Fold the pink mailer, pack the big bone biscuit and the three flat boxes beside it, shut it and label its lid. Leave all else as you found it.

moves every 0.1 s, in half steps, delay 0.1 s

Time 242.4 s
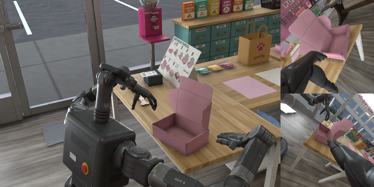C526 R588706518494598517464482592030t555604574i527643597m505653602r482645597l460623585e557686432 L492707628501600500400501507096t515512623i521395624m504394626r487393622l472396602e405703644

L437498539498476501500
L435498539501476502500
L435498539501478502500
L435498539500478500500
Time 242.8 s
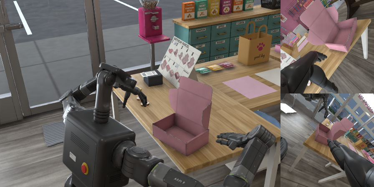C526 R588706518494598517464482592030t555604574i527643597m505653602r482645597l460623585e557686432 L479707636501600500401501490096t515512623i521395624m504394626r487393622l472396602e388698641

L437498539500478500500
L437498539500478500500
L437496537500478500500
L437496537500476500500e428388427
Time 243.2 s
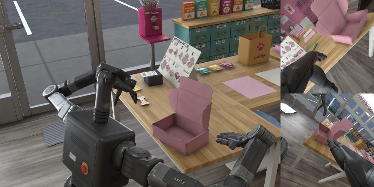C526 R588706518494598517464482592030t555604574i527643597m505653602r482645597l460623585e557686432 L466707644500600500403500474096t515512623i521395624m504393626r487393622l472396602e369685632

Re500496500 L436496535500476500500
L437498537500476500500
L435496537500478500500
L435500537500478500500
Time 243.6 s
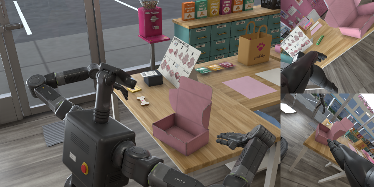C526 R588706518494598517464482592030t555604574i527643597m505653602r482645597l460623585e557685432 L453706651500600500409500458096t515512623i521395624m504393626r487393622l472396602e357664617

L436498541500478500500
L436500541500478500500
L435500539500476500500
L437498539500478500500
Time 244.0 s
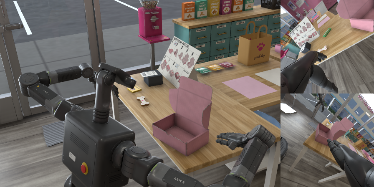C526 R588706518494598517464482592030t555604574i527643597m505653602r482645597l460623585e557685432 L440707660501600500417500444096t515512623i521395624m504393626r487393622l472396602e352658607

L439498538501480502500
L445498536501480502500
L455498528500484500500
L465498521500488500500
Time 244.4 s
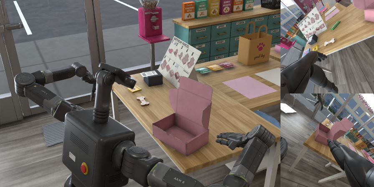C526 R588706518494598517464482592030t555604574i527643597m505653602r482645597l460623585e557685432 L427707668501600500426500432096t515512623i521395624m504393626r487393622l472396602e349655601

L480498509
hold
hold
hold
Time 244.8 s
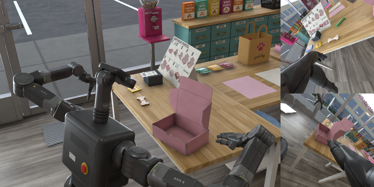C526 R588706518494598517464482592030t555604574i527643597m505653602r482645597l460623585e557685432 L422707670501600500430500429096t515512623i521395624m504393626r487393622l472396602e349655600

hold
hold
R499498498 L502498499
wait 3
B500503497
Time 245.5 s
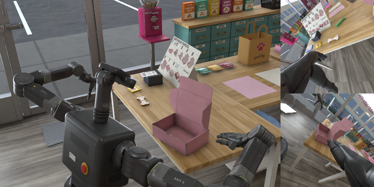C526 R588706518494598517464482592030t555604574i527643597m505653602r482645597l460623585e557685432 L423707670501600500430500429096t515512623i521395624m504393626r487393622l472396602e349655600

B501511488
L498500501 B504523474
B506535461
R496496508 B508546450
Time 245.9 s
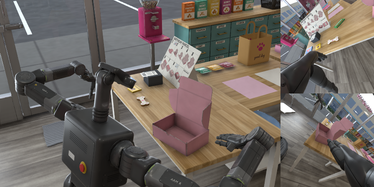C526 R586706515494598517468482593030t555604574i527643597m505653602r482645597l460623585e551685432 L427706674500600500427500431096t515512623i521395624m504393626r487393622l472396602e349655607

B509553441
B511559434
B512563429
B512565427
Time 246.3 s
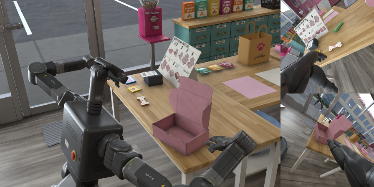C526 R573706511497598518484482597030t555604574i527643597m505653602r482645597l460623585e525685434 L443707694501600500417500444096t515512623i521395624m504393626r487393622l472396602e356655640

B512564429
B511559434
B510554440
B508546448
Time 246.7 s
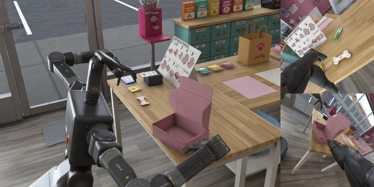C526 R557706507501598518504482598030t555604574i527643597m505653602r482645597l460623585e494685441 L468707714501600499407500463096t515512623i521395624m504393626r487393622l472396602e372655679

B506536460
R501500496 B504523474
B502512487
hold
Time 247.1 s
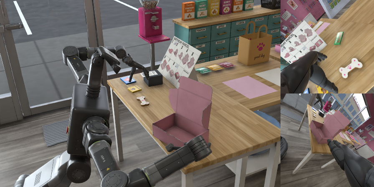C526 R548706507503598517517483597030t555604574i527643597m505653602r482645597l460623585e477685449 L485707723500600499403500475096t515512623i521395624m504393626r487393622l472396602e385654700

hold
hold
hold
hold
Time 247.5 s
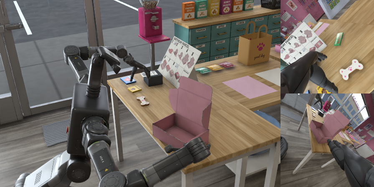C526 R548706506503598518517482597030t555604574i527643597m505653602r482645597l460623585e476685450 L486706722500600500403500476096t515512623i521395624m504393626r487393622l472396602e386655701

hold
hold
L490498514500498500500
L481500532
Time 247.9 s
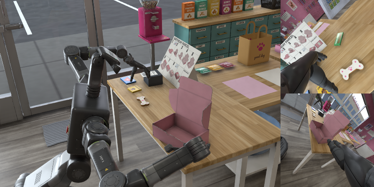C526 R548706506503598517517482597030t555604574i527643597m505653602r482645597l460623585e476685450 L486707722500600500403500476096t515512623i521395624m504393626r487393622l472396602e386655701

L473498550500496500500
L469498557500494500500
L468496562500494500500
L470496561500494500500
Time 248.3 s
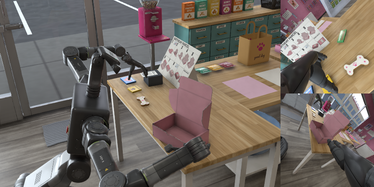C526 R548706506503598517517482597030t555604574i527643597m505653602r482645597l460623585e476685450 L481707731500600499404500473096t515512623i521395624m504393626r487393622l472396602e384656700

L471498563500494500500
L473498562502494499500
L474500560502494499500
L474498560501494502500
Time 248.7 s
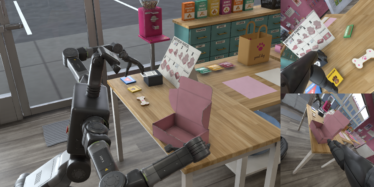C526 R548706506503598517517482597030t555604574i527643597m505653602r482645597l460623585e476685450 L475706744501600499405501469096t515512623i521395624m504393626r487393622l472396602e384658701

L476500559501494502500
L478502558502494499500
L476502559502494499500
L475498557500494500500
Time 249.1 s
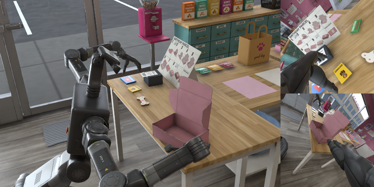C526 R548706506503598517517482597030t555604574i527643597m505653602r482645597l460623585e476685450 L470707757501600500406500465096t515512623i521395624m504393626r487393622l472396602e385661703

L477498555500494500500
L477500557500492500500
L479506562503492501500
L481510568503494501500
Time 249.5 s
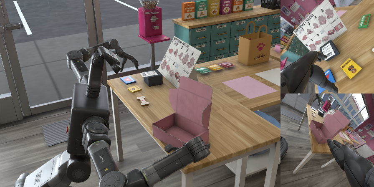C526 R548706506503598517517482597030t555604574i527643597m505653602r482645597l460623585e476685450 L465707769501600499408500460096t515512623i521395624m504393626r487393622l472396602e389664706

L482516570500494500500
L483522567500492500500
L486530558502492499500
L491534548503492501500
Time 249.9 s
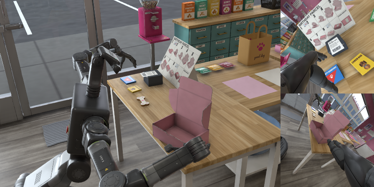C526 R548706506503598517517482597030t555604574i527643597m505653602r482645597l460623585e476685450 L461711783501600499410500456096t515512623i521395624m504393626r487393622l472396602e396669711

L495542534
L499550522
L502558512
L502562506
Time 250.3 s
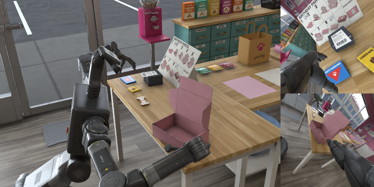C526 R548706506503598517517482597030t555604574i527643597m505653602r482645597l460623585e476685450 L460720791500600500412500453096t515512623i521395624m504393626r487393622l472396602e402674714

L501562504
L501556502
L500544500
L499532496
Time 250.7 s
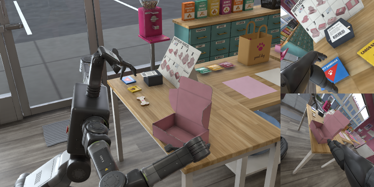C526 R548706506503598517517482597030t555604574i527643597m505653602r482645597l460623585e476685450 L460733793500600500412500453096t515512623i521395624m504393626r487393622l472396602e404677714

L497514497
L497502499
hold
hold
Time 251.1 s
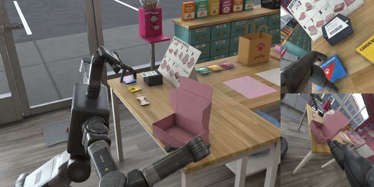C526 R548706506503598517517482597030t555604574i527643597m505653602r482645597l460623585e476685450 L460738793500600500412500453096t515512623i521395624m504393626r487393622l472396602e405677715

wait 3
L499496496
hold
hold
L499496498
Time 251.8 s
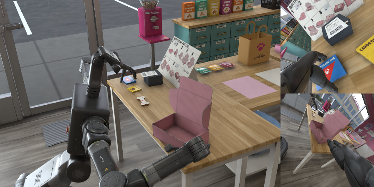C526 R548706506503598517517482597030t555604574i527643597m505653602r482645597l460623585e476685450 L460738792500600500412500453096t515512623i521395624m504393626r487393622l472396602e404677714

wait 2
Lt500491501i500505501m500505499r500505500l500503502
hold
Lt500492501i500505501m500504500l500503502
Lt499494500i500500499m500506500r500504500l500504502
Lt500494500m500506500r500504500l500504502
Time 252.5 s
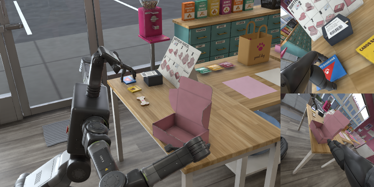C526 R548706506503598517517482597030t555604574i527643597m505653602r482645597l460623585e476685450 L460738792500600500412500453087t515503624i521403627m504398625r487398622l472399604e404677714

Li500496498r500504500l500504502
Lt500499500i500495498m500506500r500504500l500505502
Li500492497m500506500r500504500l500505502
Lm500506500r500504500
